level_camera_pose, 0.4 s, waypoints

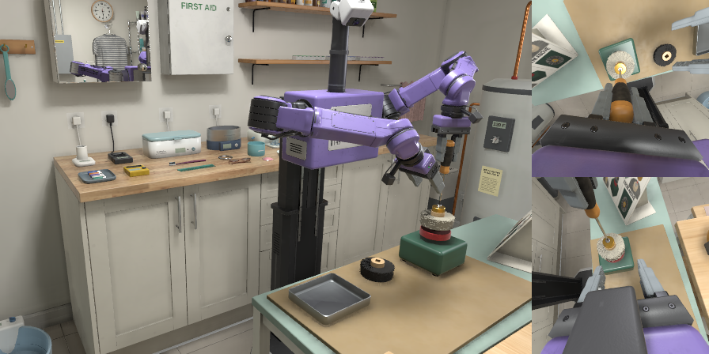R 462 349 1133, 58 71 40, 56 0 -83, 60. L 545 295 1232, 0 100 0, -99 0 -13, 30. Base. Camera 657, 1 29 96, 100 -2 0
R615587533558571540556500417060 L636574558500600500401500487030 B500500500

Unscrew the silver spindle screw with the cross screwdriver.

L636575558500600500401500487021
